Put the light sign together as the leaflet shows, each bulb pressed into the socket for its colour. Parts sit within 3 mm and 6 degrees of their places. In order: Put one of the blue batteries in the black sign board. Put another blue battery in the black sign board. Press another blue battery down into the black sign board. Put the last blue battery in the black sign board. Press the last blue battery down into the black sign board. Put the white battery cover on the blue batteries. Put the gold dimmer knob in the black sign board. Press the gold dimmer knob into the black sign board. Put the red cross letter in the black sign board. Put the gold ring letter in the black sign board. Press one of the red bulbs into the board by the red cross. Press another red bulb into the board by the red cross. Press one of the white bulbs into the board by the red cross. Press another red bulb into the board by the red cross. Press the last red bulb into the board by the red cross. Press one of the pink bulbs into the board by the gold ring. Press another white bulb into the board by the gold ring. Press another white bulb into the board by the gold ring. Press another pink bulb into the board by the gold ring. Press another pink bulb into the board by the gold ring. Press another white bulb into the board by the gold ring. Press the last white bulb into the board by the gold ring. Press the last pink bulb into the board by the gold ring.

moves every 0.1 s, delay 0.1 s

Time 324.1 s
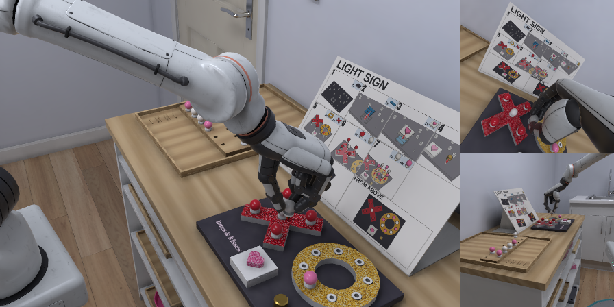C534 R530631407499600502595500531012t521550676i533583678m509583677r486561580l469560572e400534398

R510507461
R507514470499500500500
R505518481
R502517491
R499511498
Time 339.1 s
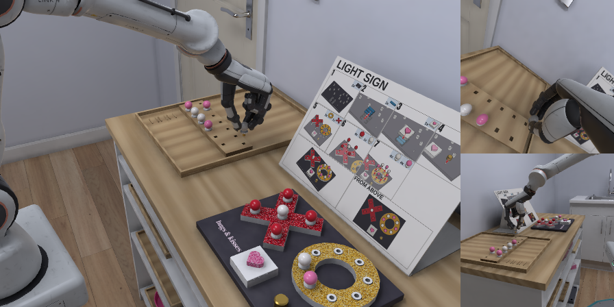C534 R510639500500600501587500549012t522550676i534583678m509583677r485561580l469559572e410538416

hold
R502491491
R504483482
R505480469
R506483459500501500500
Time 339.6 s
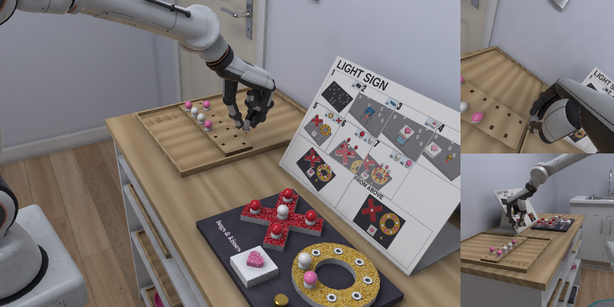C534 R511635495500600501587499549012t522550676i534583678m509583677r485561580l469559572e409537414

R507486452500503500500
R507491451500504501500
R508495450499504501500
R509498450499503500500
R510500450499503500500
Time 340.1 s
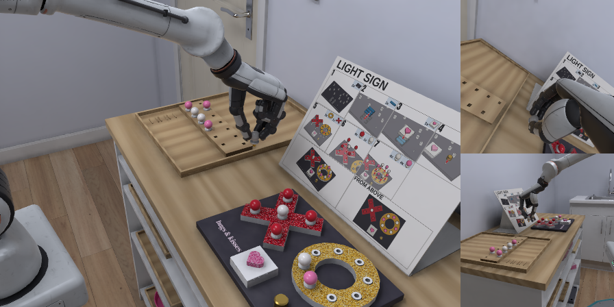C534 R516630469500600501590500544012t522550676i534583678m509583677r485561580l469559572e401534404

R511500449499504500500
R513499450499504500500
R514499451499504500500
R515500450499504500500
R514501449499504500500
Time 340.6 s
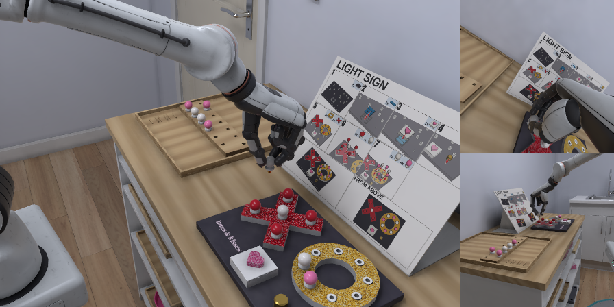C534 R523630442500600502593499538012t522550676i534583678m509583677r485561580l469559572e398534400

R514501450499504500500
R513501451499503500500
R514501452499503500500
R515501452499504500500
R515502451499504500500
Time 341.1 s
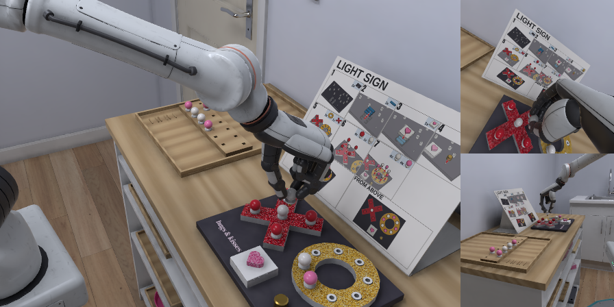C534 R532630415500600502595500532011t522550676i534583678m509583677r485561580l469559572e402534398

R514501451499504500500
R513501452499504500500
R512501452499504499500
R512502451
R511503453499501500500
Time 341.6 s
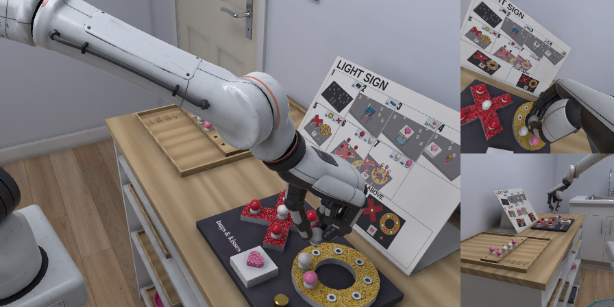C534 R540632389500600502597500525011t522550676i534583678m509583677r485561580l469559572e410536394

R509509462
R505515473
R503518484
R501516493
R499510498
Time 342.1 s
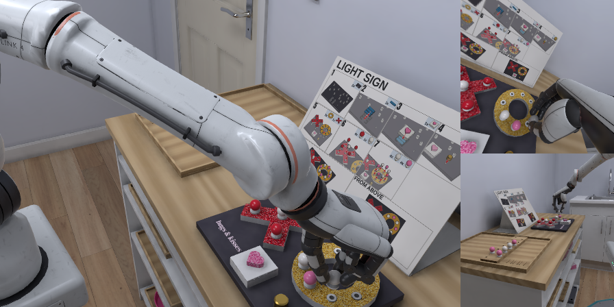C534 R544638372499600502597500525011t522550676i534583678m509583677r485561580l469559572e419539389

hold
hold
hold
hold
hold
R499499502
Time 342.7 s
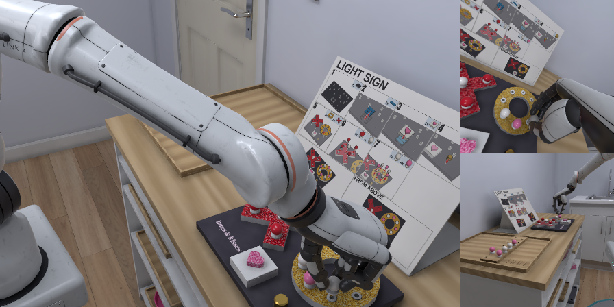C534 R544640372500600501597500525011t522550676i534583678m509583677r485561580l469559572e420539388

hold
R499499502
hold
Rt503522493i498488496m500491497
R500499500
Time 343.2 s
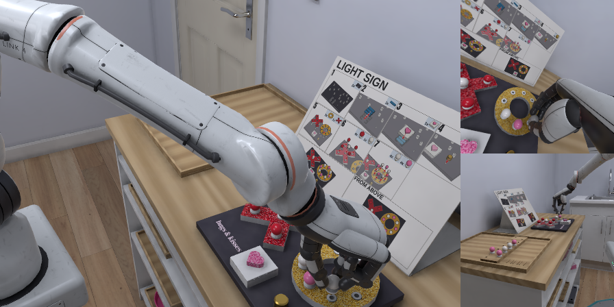C534 R544640373500600501597500525011t522550676i534583678m509583677r485561580l469559572e420539389

hold
R500501499
R500502499
R500502499
R500502500
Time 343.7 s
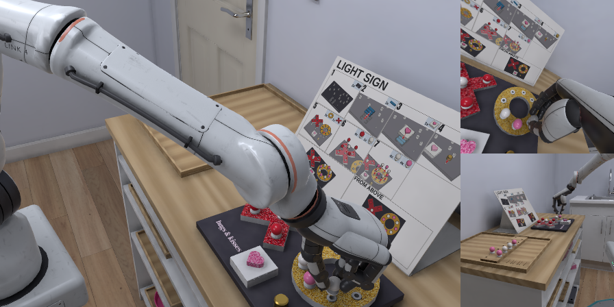C534 R544641372500600501597500525011t522551676i534583678m509584678r485561580l469559572e420539388

R499502500
hold
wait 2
R499500500
R499501501
R499501501
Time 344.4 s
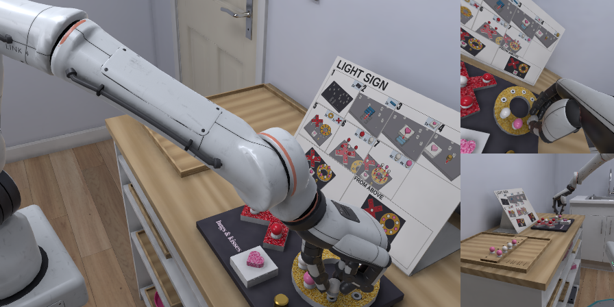C534 R544642372500600501597500525011t522551676i534583678m509584678r485561580l469559572e421539388

R500501500
R500502500
R500503500
R499499500
hold
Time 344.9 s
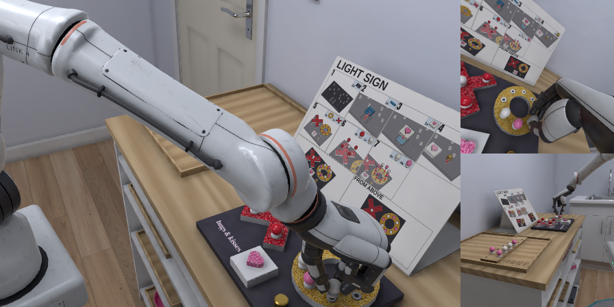C534 R544642372500600501597500525011t522551676i534583678m509584678r485561580l469559572e421540388

hold
hold
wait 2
R500500501t503517494i497489496m499492496r500501499
R500501501t504519494m499491496
R499502501t504520493
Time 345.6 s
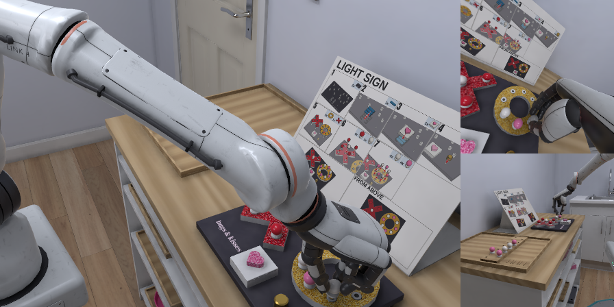C534 R544642372500600501597500525011t522551676i534583678m509584678r485561579l469559572e421540388

R499503500i497488496m500491496
R499503500t503520493
R499503500t503523492i497487495m500490495
Rt504526491i497485495m499488495
R499502501t504528489i497484494m499487494
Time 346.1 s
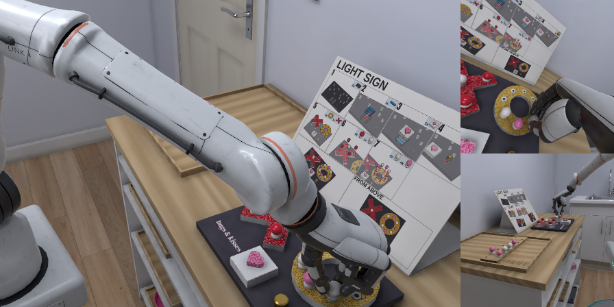C534 R544643372500600501597500525011t522551676i534583678m509583678r486561579l469559572e421540388

hold
R499502500
R499501500
R500501500
hold
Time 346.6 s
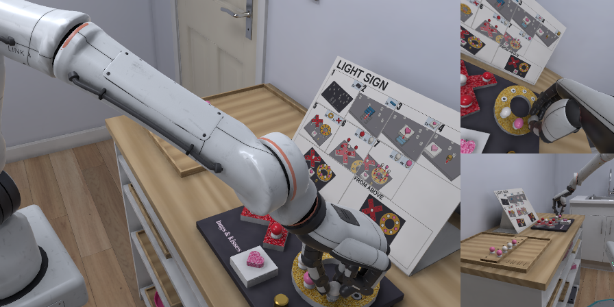C534 R544644372500600501597500525010t522551676i534583678m508583678r486561579l469559572e421540388

R498500500
R499500500
hold
R499502500t503525491i497485494m500489495
Rt503528489i497484493m500487494
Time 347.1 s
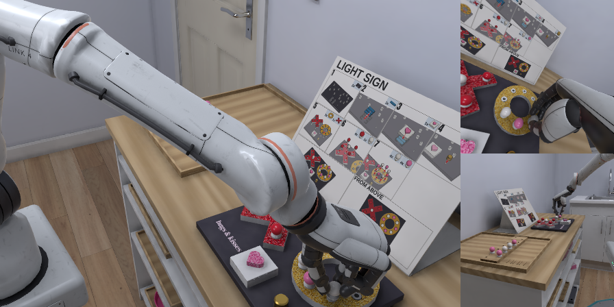C534 R544644372500600501597500525010t523552676i534583678m508583678r486561579l469559572e421540388

R499503500i497484494
hold
R498501501
R499501502
hold
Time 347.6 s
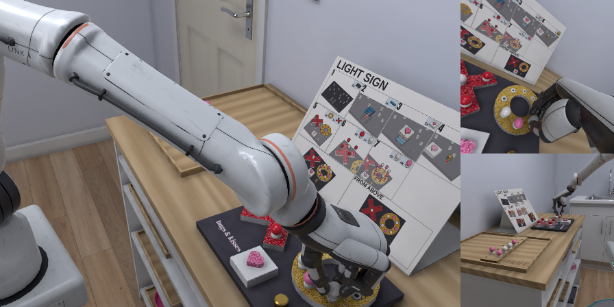C534 R544644372500600501597500525010t523552676i534582678m509583678r486561579l469559572e421540388

R499502501
R499503501
R499504501
R499503501
R499502502
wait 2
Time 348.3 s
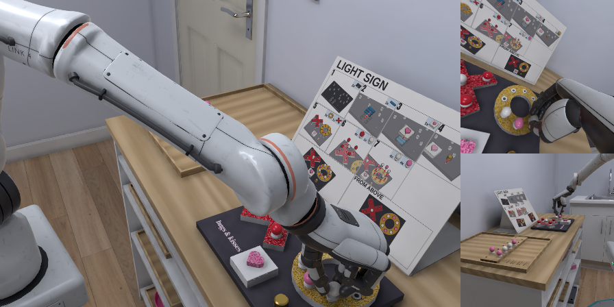C534 R544644372500600501597500525010t522551676i534582678m509583678r486561579l469559572e421540388

R499503501
hold
R499504501500500500500
R499505501
hold
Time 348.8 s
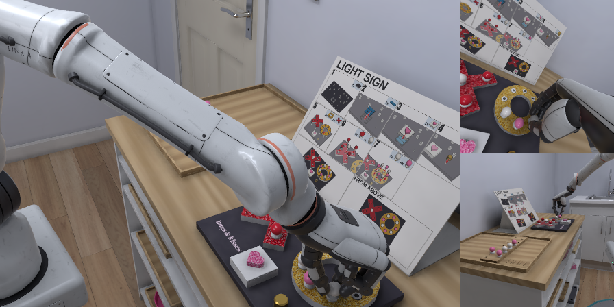C534 R544644372500600501597500525010t522551676i534582678m509583678r486561579l469559572e421540388

R499506501500500501500
R499507501499500501500
R499507501
hold
R498506501
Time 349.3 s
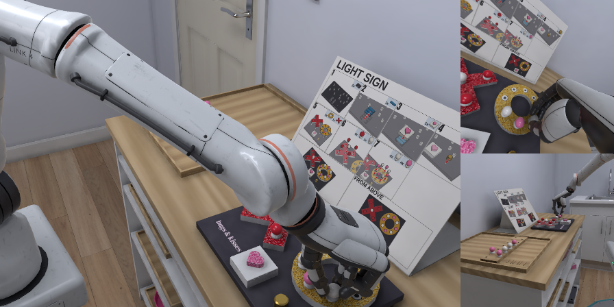C534 R544645372500600500597500525010t522551676i534582678m509583678r486561579l469559572e422540388

R498507501
R499508501
hold
R498508501
R500500500500500500500
hold
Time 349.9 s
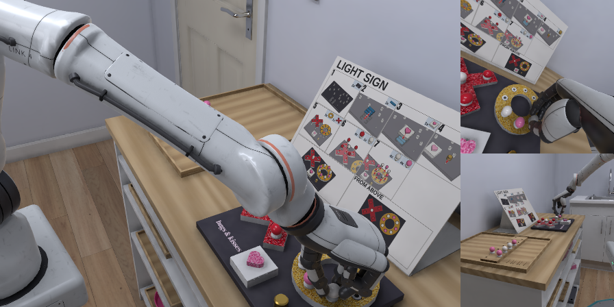C534 R544645372500600500597500525010t522551676i534582678m509583677r486561579l469559572e421540388

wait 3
R500498500t502525490i496486494m499489495
R500495500t501512497i498494498m500495498
R500493500t500499500i501500500m501500500
R500492500i501501500m500501500
R499490500t500499500i500502500m500502500
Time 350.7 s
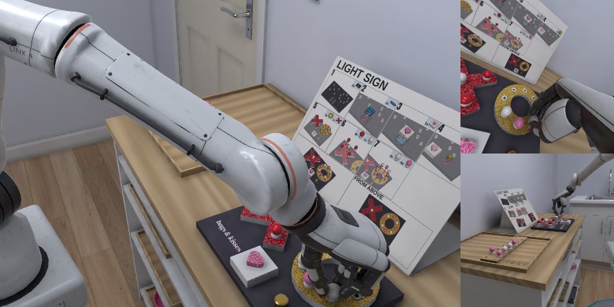C534 R544644372500600500597500525012t523550677i534582678m509583678r486561579l469559572e421540388

R499490500t500498500i500503500m500503500
R499488500t499493500i500507500m500507500r500498505l501498505
R499488501t499492500i499508500m500507500l500498505
R499492501t499493500r500497509l501498508
Rr500499506l501499506
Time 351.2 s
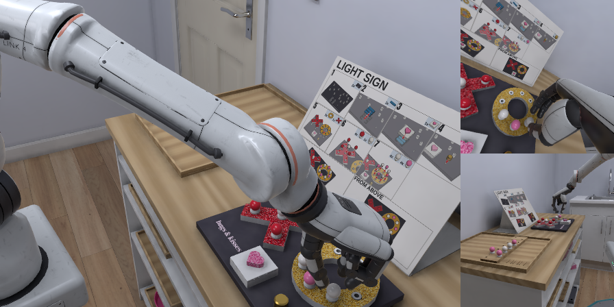C534 R544638372500600500597500525025t522544676i534589678m509590678r486559583l469557576e419539389

Rm500501500r500500505l500500504
Rr500500503l500500502
R499499501r500500503l500500502
R496495509
R493491520r500499502l501499502
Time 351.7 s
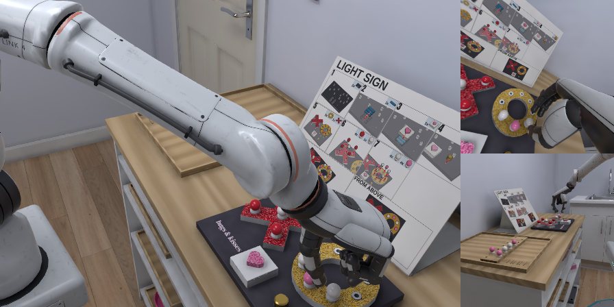C534 R544638372500600500597500525031t521540677i534592678m509593678r486558591l469556583e419539389

R489491532
R487494540
R484497546500499500500
R483497547500498500500
R483498547500497500500
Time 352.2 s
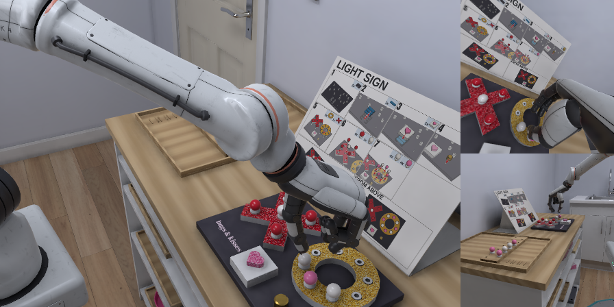C534 R538635390500600499597500525031t521540677i534592678m509593678r486557593l470555585e410536394

R485499546501497501500
R484499548501497501500
R483498547501497500500
R483498547501497500500
R484498547501497501500
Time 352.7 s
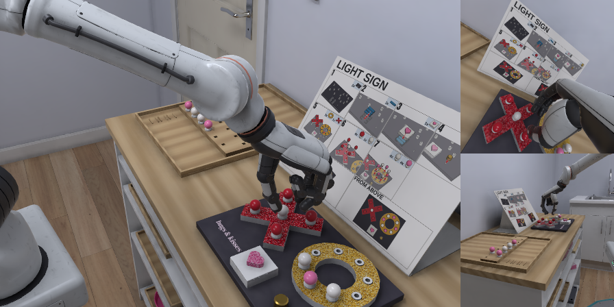C534 R529634416500600499595500530031t521540677i534592678m509593678r486557593l470555585e401534398

R484499546501497501500
R483500547501497500500
R483500546501498500500
R484500546501498500500
R485500547501497500500
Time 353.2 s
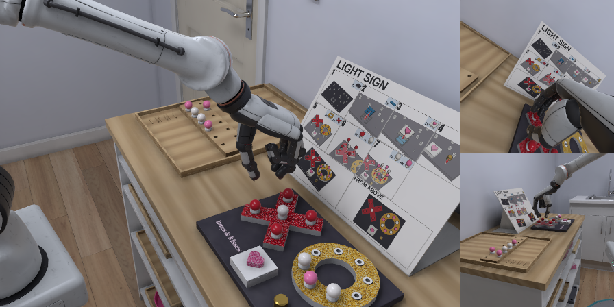C534 R520634442500600499594500534031t521540677i534592678m509593678r486557593l470555585e396534400

R484500547501497501500
R484499547501497501500
R484499546502497500500
R484499546502497500500
R484500546501497500500
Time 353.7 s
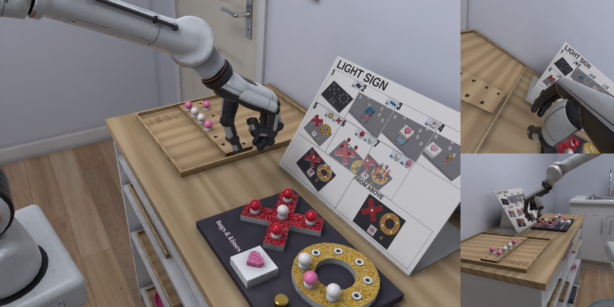C534 R511634468500600499592500539031t521540677i534592678m509593678r486557593l470555585e398534402

R484500546501497501500
R484499546501498501500
R485500545501498500500
R485501545501497500500
R485501545501497500500
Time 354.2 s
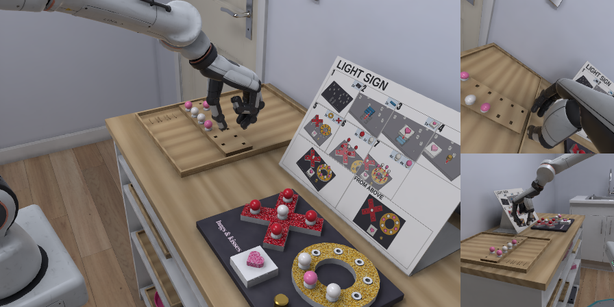C534 R502634494500600499590500543031t521540677i534592678m509593678r486557593l470555585e402535410

R485500546502497500500
R486501547502497500500
R486502548501497500500
R485504547
R485504546501499500500
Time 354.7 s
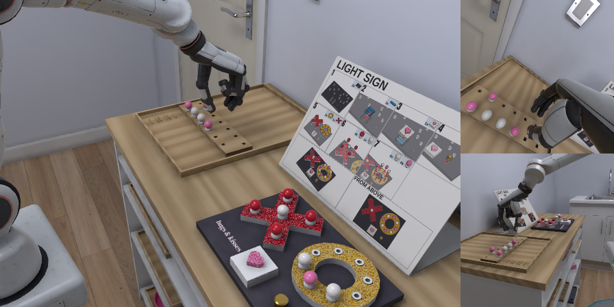C534 R494635520500600500588500548031t521540677i534592678m509593678r486557593l470555585e408539422

R485503546
R484504546
R485508539
R488512530
R493514518
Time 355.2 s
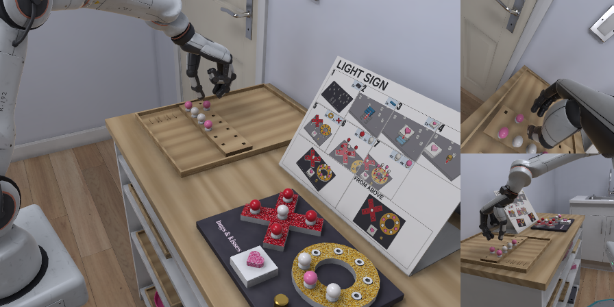C534 R485639545500600499588501548031t521540677i534592678m509593678r486557593l470555585e411546438

R496513508
R498507501
hold
hold
R501499499
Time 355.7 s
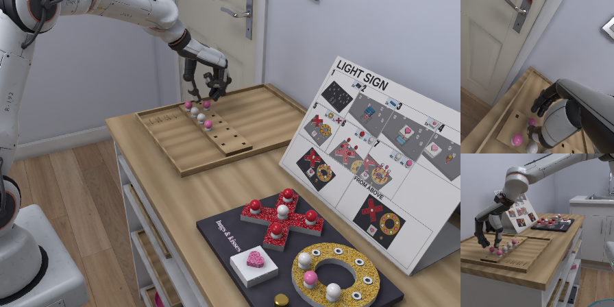C534 R483644551500600500588500548031t521540677i534592678m509593678r486557593l470555585e412548442

hold
R500501498
R500503497
R500504497
R500504497
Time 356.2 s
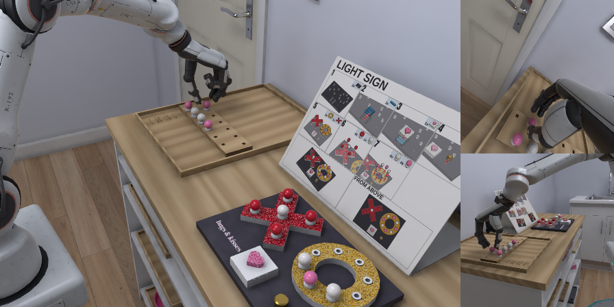C534 R483645551500600500587500548031t521540677i534592678m509593678r486557593l470555585e412548442

R500504498
R500504498
R500504499
R500503499
R500501499
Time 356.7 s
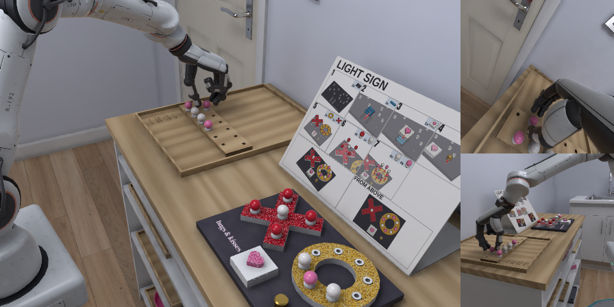C534 R483648550500600500588500548031t521540677i534592678m509593678r486557593l470555585e412549443

R500500498
hold
hold
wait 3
R500498498
hold
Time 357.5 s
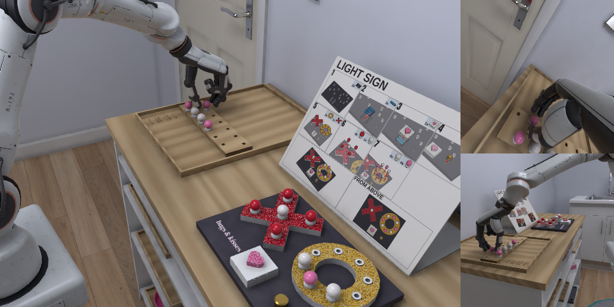C534 R483649550500600500588500548031t521540677i534592678m509593678r486557593l470555585e412549443

R500499498
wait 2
Rt500502500i500499500m500498500
Rt500505500i500496500m500495500
hold
Rt500504500i500496500m500495500
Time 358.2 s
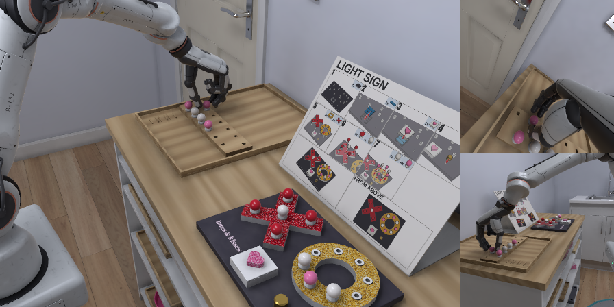C534 R483649550500600500588500548025t521543677i534590678m509589678r486557593l470555585e412549443

Rt500504500i500496500m500495500
Rt500504500i500496500m500495500
Rt500499500i500496500m500495500
Ri500496500m500500499
Ri500495500
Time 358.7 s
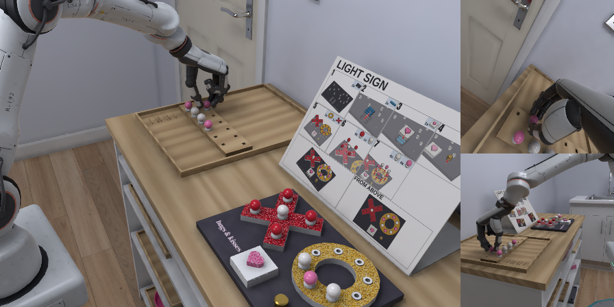C534 R483649550500600500588500548017t522545677i534584678m509583678r486557593l470555585e412549443

Ri500495500m500502500
Rt500508498i499498499m500496499r500500499l500500499
Rt501515496i499496498m499493498r500500496l501500496
hold
Rt502515496i499493498m499493498r500500496l501501496
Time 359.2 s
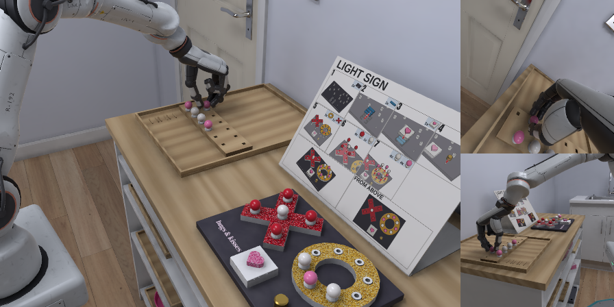C534 R483649550500600500588500548014t521547676i534582678m509583677r486557591l470555582e412549443

R500497498i498493497m500493497r500500496l501501496
R500496498i498492497m500492497r500501496
R500494499t502515496r500501496l500501497
R500493499r500501496l500501497
R500492499
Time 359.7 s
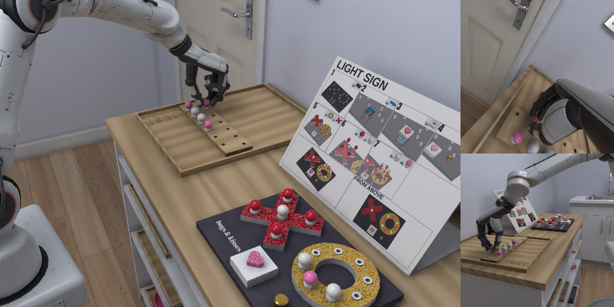C534 R483647550500600500588500548013t521548676i534581678m509582677r486558585l470557576e412548442

R500493499t501515496r500501496l500501497
R500493499
R499494499
R499493498r499502499l500501499
R500493498
